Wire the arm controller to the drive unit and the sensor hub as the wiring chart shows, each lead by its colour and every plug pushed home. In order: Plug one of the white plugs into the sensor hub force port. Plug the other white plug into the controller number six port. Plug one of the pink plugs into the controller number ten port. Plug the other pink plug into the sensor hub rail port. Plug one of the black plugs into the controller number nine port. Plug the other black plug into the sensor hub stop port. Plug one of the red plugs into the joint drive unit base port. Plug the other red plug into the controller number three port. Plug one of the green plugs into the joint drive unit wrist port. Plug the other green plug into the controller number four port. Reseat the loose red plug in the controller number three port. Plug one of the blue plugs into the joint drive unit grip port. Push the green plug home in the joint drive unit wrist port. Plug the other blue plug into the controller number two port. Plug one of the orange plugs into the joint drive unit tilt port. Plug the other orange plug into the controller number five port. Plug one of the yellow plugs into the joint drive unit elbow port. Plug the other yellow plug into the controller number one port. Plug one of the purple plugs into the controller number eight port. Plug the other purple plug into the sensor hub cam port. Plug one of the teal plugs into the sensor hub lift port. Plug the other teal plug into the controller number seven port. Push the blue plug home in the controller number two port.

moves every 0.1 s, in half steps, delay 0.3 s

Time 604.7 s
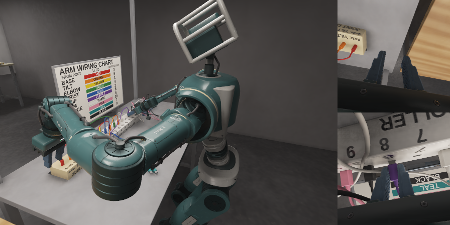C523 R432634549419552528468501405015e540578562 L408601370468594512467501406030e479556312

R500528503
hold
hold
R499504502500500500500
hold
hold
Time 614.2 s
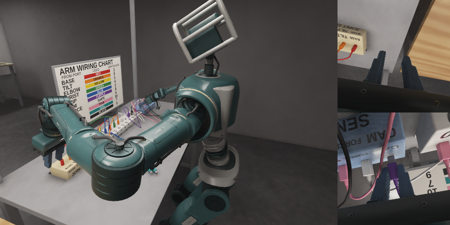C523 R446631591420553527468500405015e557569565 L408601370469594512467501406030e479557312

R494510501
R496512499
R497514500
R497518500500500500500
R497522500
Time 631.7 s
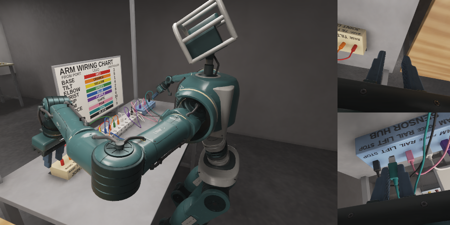C523 R469624618435574521465496406015e564565565 L408601370469594512467501406030e479557312

hold
hold
R493508500
R486516502498500499500
R481520506
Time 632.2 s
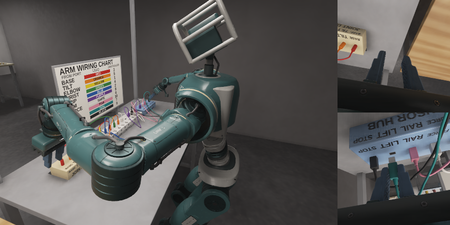C523 R464626620435572523467500406015e558565565 L408601370469594512467501406030e479557312

R480518507
R478514506
R481510506
R486508505
R493506502
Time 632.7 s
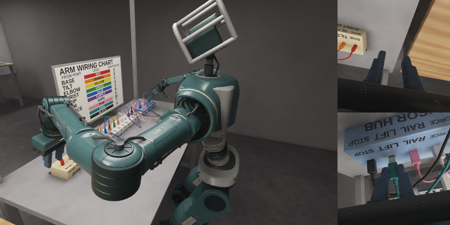C523 R461629621435573522467500405015e553567565 L408601370469594512467501406030e479557312

R499508502
R501508498500498500500
R498508499
R494508501
R496510499
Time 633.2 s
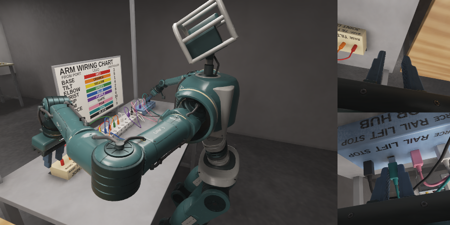C523 R458632622435573522467500406015e548568565 L408601370469594512467501406030e479557312

R498512496
R500518497
R500524497
R500524497
R500524497
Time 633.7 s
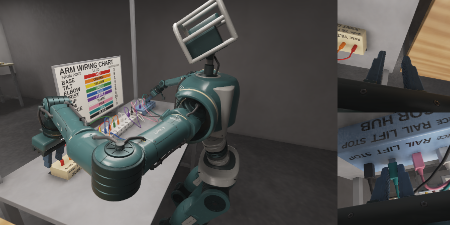C523 R457633622435572522468500405015e548569565 L408601370469594512467501406030e479557312

R498524496498500496500
hold
hold
hold
R499504502500500500500
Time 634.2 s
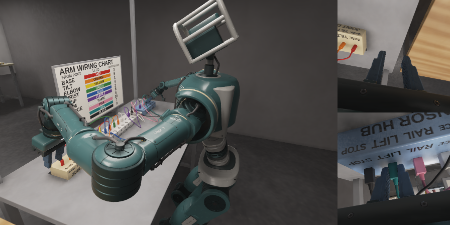C523 R458635622434572523467500405015e547571564 L408601370468594512467501406030e479557312

hold
hold
hold
R500500500
hold
hold
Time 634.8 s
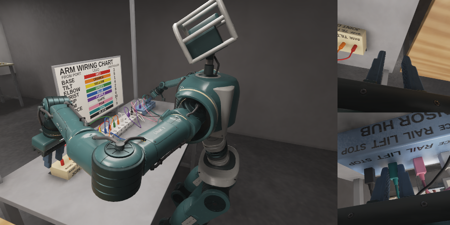C523 R458635622434572523467500406015e548570564 L408601370469594512467501406030e479557312

hold
R500500500500500500515
hold
hold
hold
R503500500
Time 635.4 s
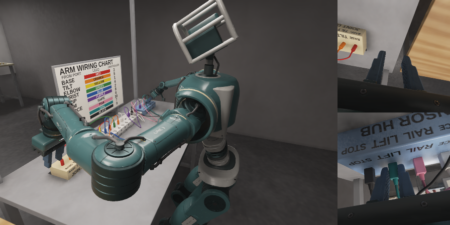C523 R458635622434572523467500406020e548570564 L408601370469594512467501406030e479557312

R511496496497500498500
R520486490
R532468487497500498500
R546452482496502499500
R561444471488506499500
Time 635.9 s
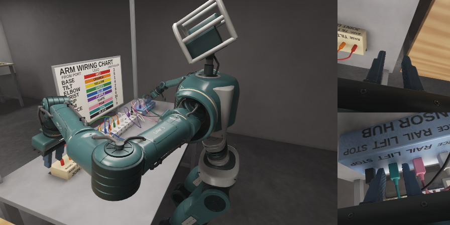C523 R459634622435573522467499406030e549570565 L408601370469594512467501406030e479557312

R574442458480512497500
R586448444469518495500
R594454430463522493500
R595460419459526492500
R594462410457528491500
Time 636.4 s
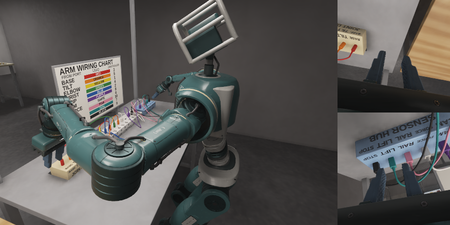C523 R474621614437576518461490408030e567564564 L408601370469594512467501406030e479557312

R583468405457528488500e577508463
R569476400455530487500
R544490391456532485500
R523502382458532483500
R504514374459530482500
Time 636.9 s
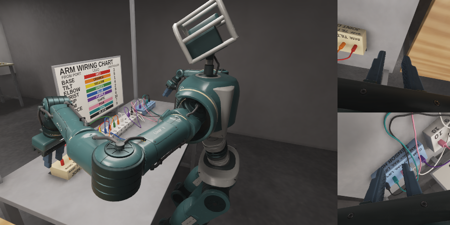C523 R497612591446584504439464429030e591563556 L408601370469594512467501406030e479557312

R492522370460532480500
R483526365460532480500e478500513
R480526366461532479500
R483524365462532477500
R486520368463532475500
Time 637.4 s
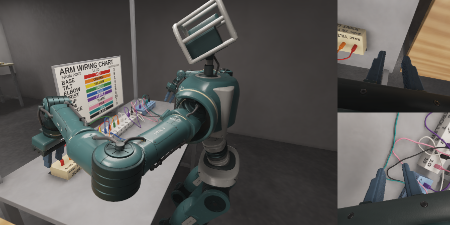C523 R500614560458590486417456466030e597562553 L408601370469594512467501406030e479557312

R486520368465532474500
R483522368467532473500
R481528371469532472500
R482532380471530471500e408508527
R487540400476526475500e413508520
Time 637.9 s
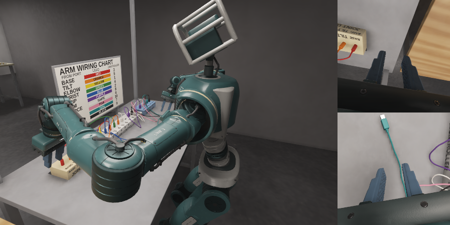C523 R496620529469590469405468502030e586563559 L408601370469594512467501406030e479557312

R490546423480522480500e427510511
R493544450486516485500
R496534472492510491500
R498520489
R500506497498502499500
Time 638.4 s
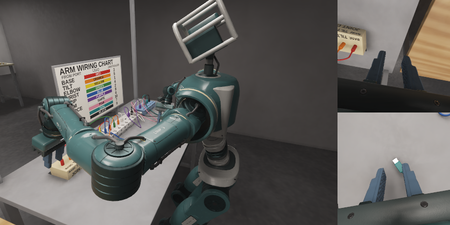C523 R492629500481587454405494530030e564565565 L408601370469594512467501406030e479557312

R500500500
hold
R499504502500496500500
R495514506496482499500
R492526511492464501500
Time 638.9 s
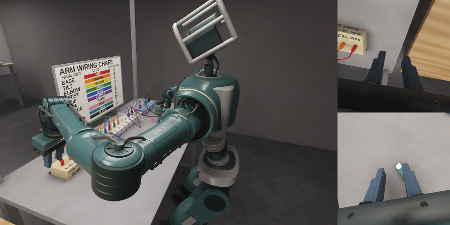C523 R492634496482586452406500535030e560567565 L408601370469594512467501406030e479557312

R488538516486450502500
R488544516483446502500
R490548507483456502500
R493546500489472502500
R498536493496486502500
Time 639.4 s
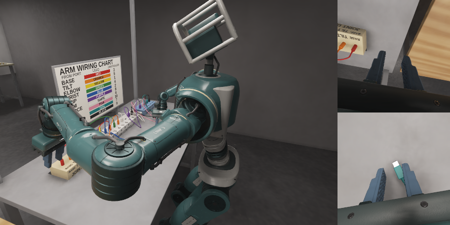C523 R490640499496582442400501508030e555569565 L408601370469594512467501406030e479557312

R500524493499494502470
R501512496
hold
hold
hold
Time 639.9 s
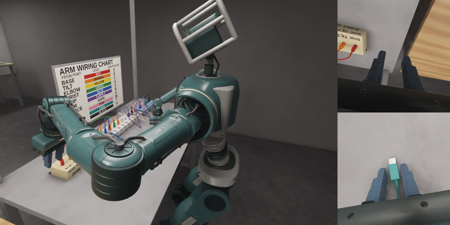C523 R488649498507577437401500489025e545575564 L408601370469594512467501406030e479557312

hold
R499486504502500501500
R498472509504500505500
R496456515506498509500
R494446518508494513500e522470507
R488440526515488524500
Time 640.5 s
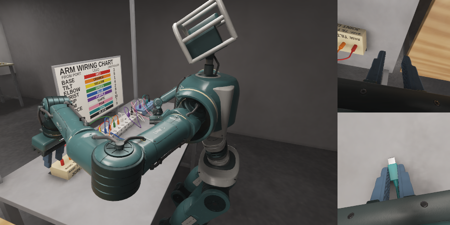C523 R488649498506578437401499489015e546575564 L408601370469594512467501406030e479557312

R482438534522484534500
R476440539531480543500
R471444543535476546500
R465450544540472547500
R458456546543472547500
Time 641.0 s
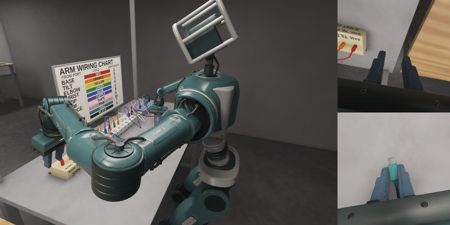C523 R485633506494586449404480478015e553568565 L408601370469594512467501406030e479557312

R447470545547472545500
R437484545549472544500
R428494544552472541500
R425498544554474538500e467500501
R423500543555474536500e460502497
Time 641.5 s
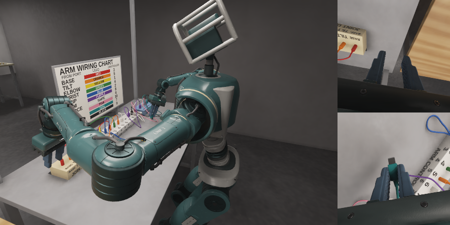C523 R476622516468592476425460448015e559564565 L408601370469594512467501406030e479557312

R422502542555476533500e455504497
R423510540551478528500
R423514537548482523500
R426520532540488517500
R433522527530492513500
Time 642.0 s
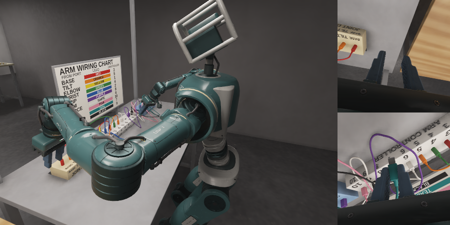C523 R454621528438578510456477413015e550565565 L408601370469594512467501406030e479557312

R446520522521494508500
R462518517514496505500
R480510510508498503500
hold
hold
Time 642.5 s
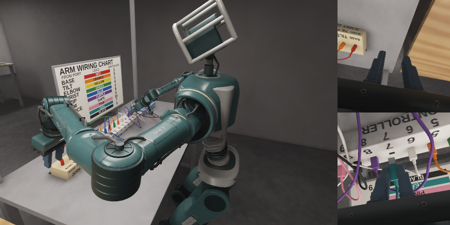C523 R437626536428565525467499406015e537569563 L408601370469594512467501406030e479557312

hold
R493508502
R484514505
R478518506498500499500
R475518507
R478516506e484500495
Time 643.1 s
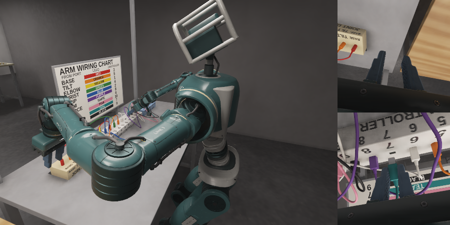C523 R435627537427563526467501405015e535570562 L408601370469594512467501406030e479557312

R481512506e482498494
R486508505
R492508501
R498508499
R501508498
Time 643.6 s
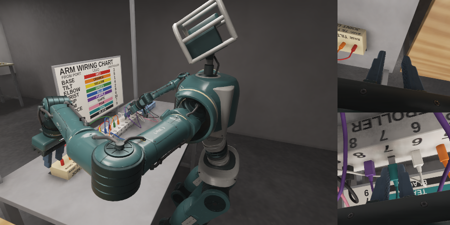C523 R430631538427564525467500405015e530571561 L408601370469594512467501406030e479557312

R500510500
R496514502
R498516499498498499500
R501516498
R501520498
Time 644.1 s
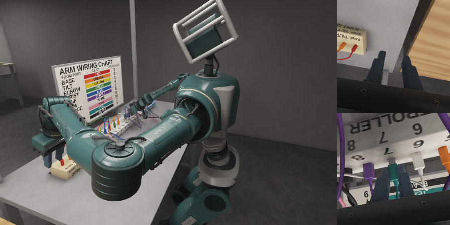C523 R428633539427563526467500406015e529572560 L408601370469594512467501406030e479557312

R503524500
R503526500
R503528500
hold
hold
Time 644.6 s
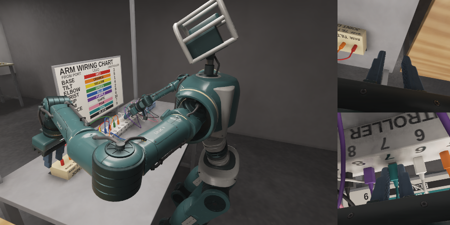C523 R428635539426562525468500405015e529574560 L408601370468594512467501406030e479557312

hold
R499502502500500500500
hold
hold
hold
R500500500
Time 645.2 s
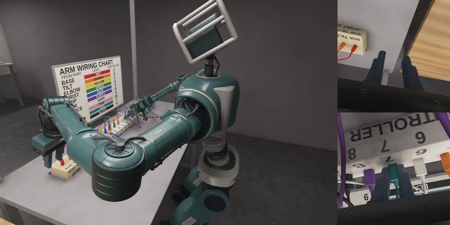C523 R428636539426562525468500405015e530575560 L408601370469594512467501406030e479557312

hold
hold
hold
R500500500500500500515
hold
hold
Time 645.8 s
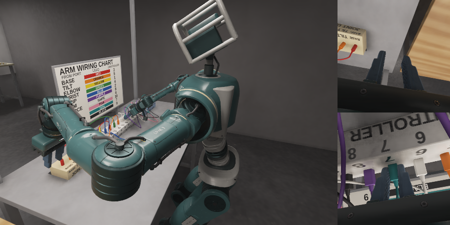C523 R428636539426562525468500405015e530575560 L408601370469594512467501406030e479557312

hold
R503500500
R511500496498500496500
R524494491
R537476487498500496500
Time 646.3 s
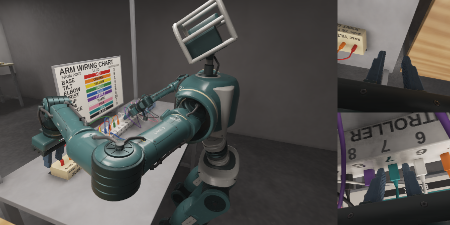C523 R429636539426562525468500405030e530574560 L408601370469594512467501406030e479557312

R551458485
R567446480498500493500
R581442475497500490500
R592446476496500485500
R600450479494500481500e564464510
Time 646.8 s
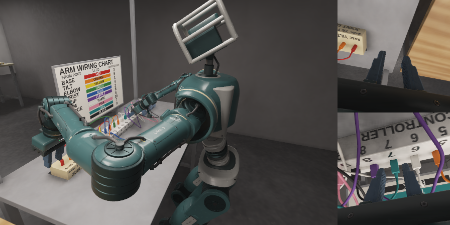C523 R438630536428565524468499405030e535572562 L408601370469594512467501406030e479557312

R604454487492502477500
R607462500491502476500
R606476521492500474500
R603488542492500474500
R600500559492500474500
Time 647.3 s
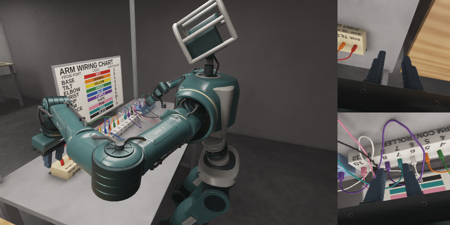C523 R463616531439576521467500406030e552564565 L408601370469594512467501406030e479557312

R596506569491500476500
R588510573492500477500
R579510568493500480500
R562508554495500484500e553508472
R546504539496502489500
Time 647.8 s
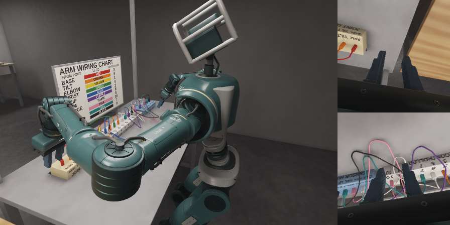C523 R489614544457589514467499405030e581563561 L408601370469594512467501406030e479557312

R522500521499502494500
R507500508
hold
hold
L515504521502500504494
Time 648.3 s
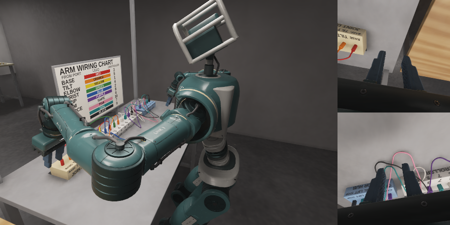C523 R501616554466593511467499406030e594564555 L408601370469594512467501406030e479557312

L531506543502500507500
L543506567503500510500
L548504583503500510500
L556504599503500512500
L560502607505500514500
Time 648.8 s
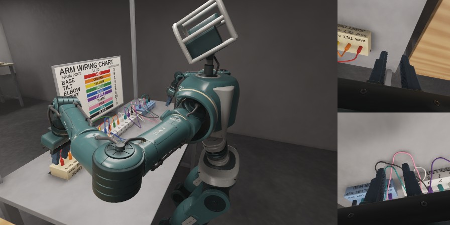C523 R501616554466593511467500406030e594564555 L412602376466593513467501406024e479557312

L562502611506500515500e443464547
L561502610506500515500e432454564
L559504611505500516500
L557506614506500515500
L545508618506500515500
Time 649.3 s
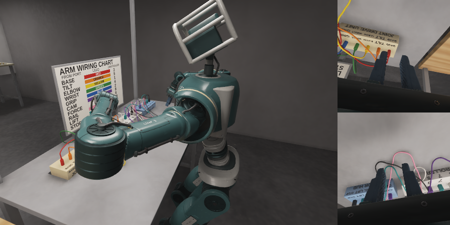C523 R501616554466593512467500406030e594564555 L427603403454587516467500405024e469552319

L531512620506500515500e424472653
L515516624506500515500
L501520626506500515500
L490522627506500515500e472512649
L484522625505500514500
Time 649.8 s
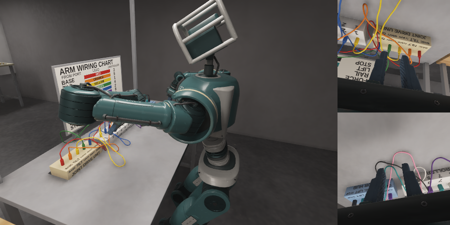C523 R501616554466593512467500406030e594564555 L438604430443580519468500405024e448542350

L480524617505500514500
L473526607505500514500
L460532590503500512500e506530579
L451536573503500510500e507528558
L445538554e504532535
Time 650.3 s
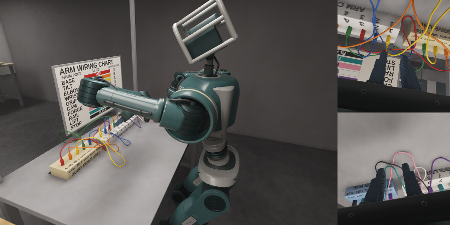C523 R501616554466593512467500406030e594564555 L436611466433570523468500405024e441545387

L444536538502502504500e502532521
L452530524e500522510
L466522515
L481512506
hold
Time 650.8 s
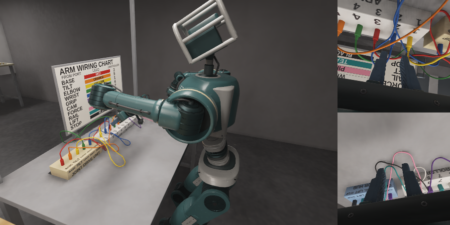C523 R501616554466593512467500406030e594564555 L424620482428565524468500405024e443554402

hold
hold
hold
hold
L488506506
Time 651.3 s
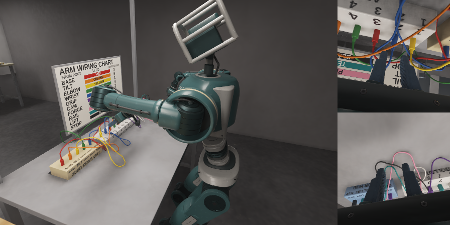C523 R501616554466593511467500406030e594564555 L421622483428565525468500405024e443556403

L476516509
L468528513502500501500
L466534512
L470538510
L475536507e503518512
L482526504e503510510
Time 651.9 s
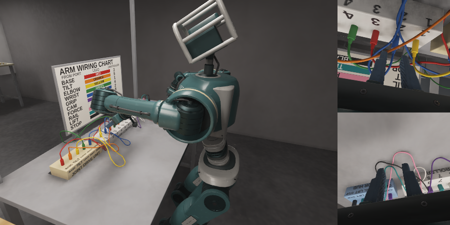C523 R501616554466593511467500406030e594564555 L416626485428565525468501405024e443559404

L486514505e502510504
hold
L497504500
hold
hold
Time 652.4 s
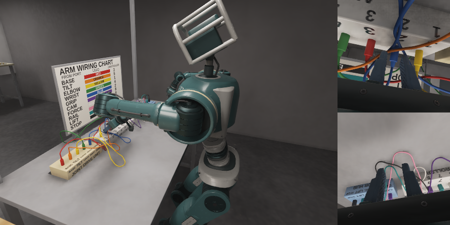C523 R501615554466593512467500406030e594565555 L410633487428564525468501405024e444564407

hold
L500500500500500500490
L500500500500500500490
L498500499500500500481
hold
hold
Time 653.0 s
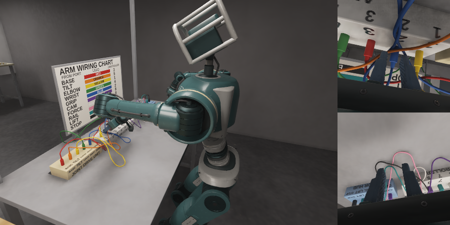C523 R501616554466593511467500406030e594564555 L410633487428564525468501405019e444564407

hold
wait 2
L497506500
L498510499
L500514500
L500518500
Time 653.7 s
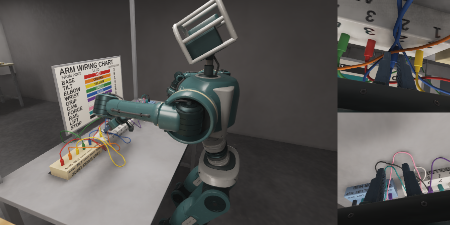C523 R501616554466593511467500406030e594564555 L410633487428564526467501405013e444564406

L500522500
L500524500
hold
hold
L503526500496500495500
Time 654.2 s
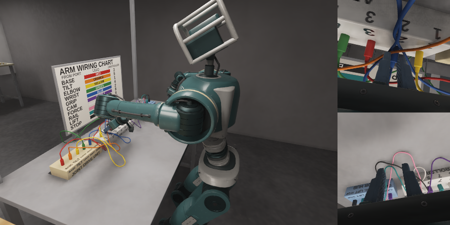C523 R501615554466593512467500406030e594564555 L410634487427563526468501405013e444565407

hold
L504528498
L506530499
hold
hold
hold
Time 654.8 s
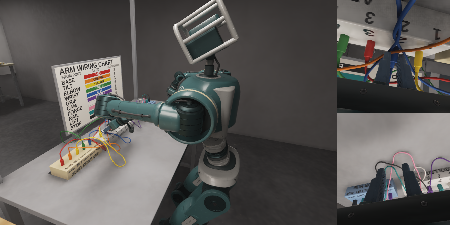C523 R502616554466593512467500406030e594564555 L411634487426562525468500405013e444565407

L497502500500500500500
hold
hold
hold
hold
R500502500 L500500500
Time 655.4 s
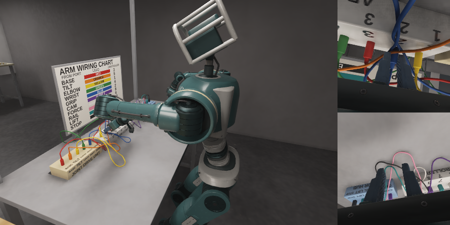C523 R501616554466593511467500406030e594565555 L411634487426562525468501405013e444566407

hold
hold
hold
L500500500500500500514
hold
hold
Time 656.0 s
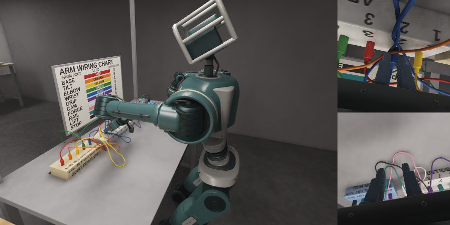C523 R501616554466593511467500406030e594564555 L411634487426562525468501405013e444566407

hold
L503502500500500497497
L514504495498500493500
L527498490
L541478485498500496500
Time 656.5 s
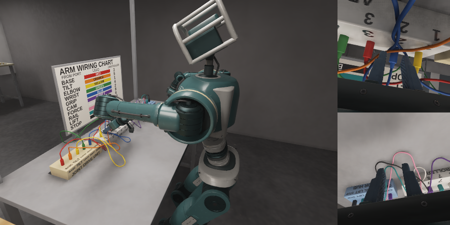C523 R501616554466593511467500406030e594564555 L411634487426562525468501405027e444566407

L551458481
L565446476498500496500e496454485
L577444467496500492500e498450483
L587446460496500489505e497456478
L589450451495500486500e498460476
